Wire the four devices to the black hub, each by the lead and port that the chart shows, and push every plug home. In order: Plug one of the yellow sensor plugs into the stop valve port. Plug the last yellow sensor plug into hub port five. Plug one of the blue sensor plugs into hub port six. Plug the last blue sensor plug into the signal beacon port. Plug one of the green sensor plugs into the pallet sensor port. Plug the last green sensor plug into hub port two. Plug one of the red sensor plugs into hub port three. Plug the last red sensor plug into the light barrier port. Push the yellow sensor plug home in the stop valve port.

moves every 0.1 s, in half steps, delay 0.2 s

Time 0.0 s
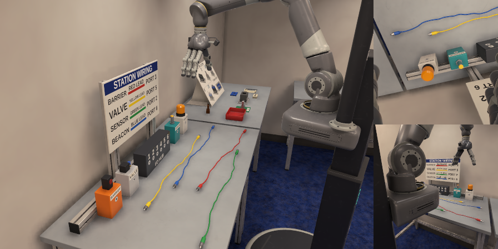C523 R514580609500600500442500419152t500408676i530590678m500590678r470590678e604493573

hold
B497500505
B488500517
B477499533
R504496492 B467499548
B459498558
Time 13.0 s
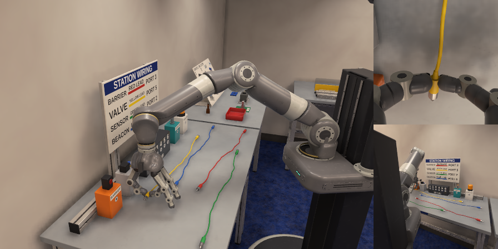C523 R467664468501599489597496477005t500484657i530599675m500512659r470595676e550567518

hold
hold
R500474503502504499500
R500450503500508497500
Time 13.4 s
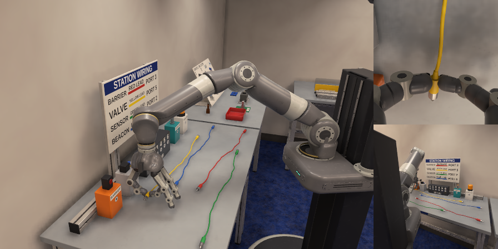C523 R467664468501599489597496477005t500484657i530599675m500512659r470595676e550567518

R505450506495522491500
R506466510493540485500
R504484515490546482500
R507494515489546483500
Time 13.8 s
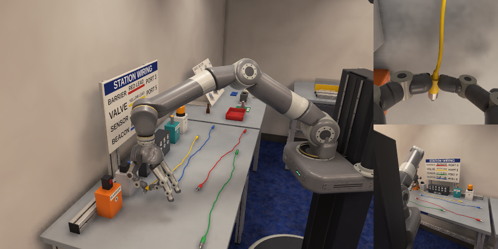C523 R468655469504599487593491464005t500484657i530599675m500512659r470595676e551564518

R508500516487546485500
R507500515486546486500
R507500515486546486500
R509500514484548487500
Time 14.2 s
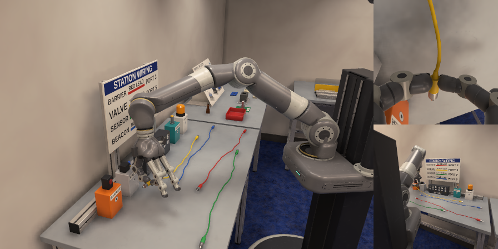C523 R469654471509596475573476435005t500484657i530599675m500512659r470595676e552564523

R509500514481550490500
R510498518478554492500
R510498518476556494500
R510498518476556496500
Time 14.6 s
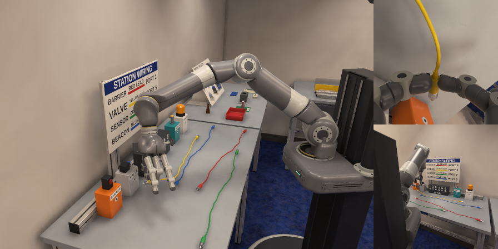C523 R471654474506591460541461417005t500484657i530599675m500512659r470595676e557559532

R508500516476556499500
R508502516476554502500
R504508517478550502500
R494514518481542503500
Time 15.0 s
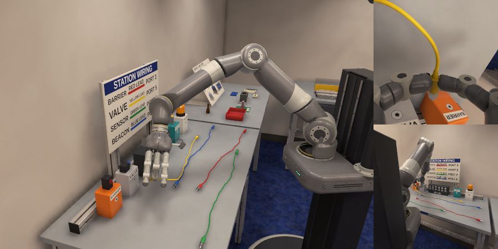C523 R472654477487583446502445416005t500484657i530599675m500512659r470595676e566551542

R480526517488526505500
R469536516495512504500
R466528513498504501500
R474514509
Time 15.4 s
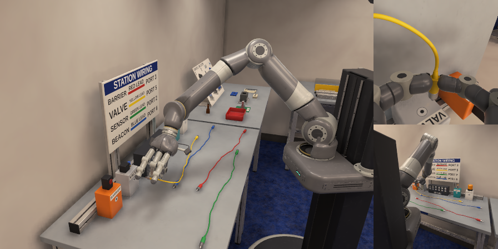C523 R469658481470576442482436425005t500484657i530599675m500512659r470595676e567553548

R488504505
R496500501
hold
hold
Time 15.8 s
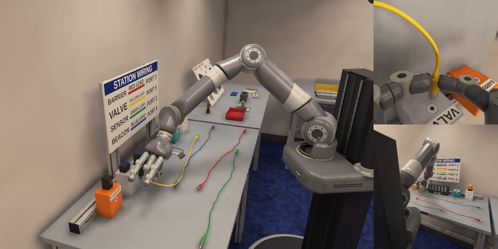C523 R464661483470576442481436426005t500484657i530599675m500512659r470595676e564556548

hold
R491500502501502502500
R481500505500504503500
R481500505
